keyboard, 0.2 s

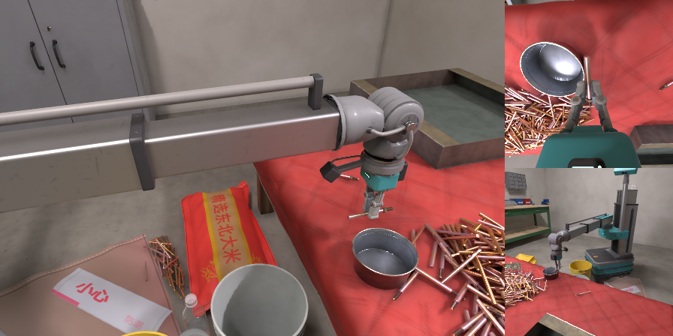R 206 425 477, 0 100 0, -22 -1 97, 7. Camera 516, -2 56 83, 100 3 0

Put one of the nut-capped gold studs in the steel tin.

> d4 s24 x7
